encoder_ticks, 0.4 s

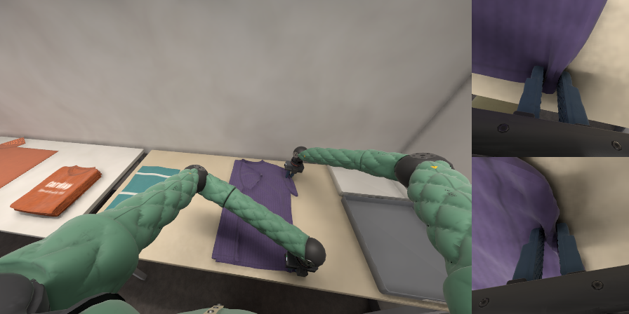R joints 77 32 -112 66 -82 55 -148, 913 -252 15, 0 13 -99, 0 -99 -13, 17. L joints 62 3 -112 109 56 -83 114, 375 -209 14, 0 6 -100, -1 -100 -6, 17. Torso joints 855. Base. Camera 149 7 823, 75 10 -66, 13 -99 0
2922,2410,779,2796,1116,2673,363,17,2749,2082,776,3286,2686,1102,3346,17,855,0,0,2048

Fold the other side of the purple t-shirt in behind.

2919,2407,782,2795,1118,2671,362,8,2751,2079,772,3283,2697,1084,3347,8,855,0,0,2048
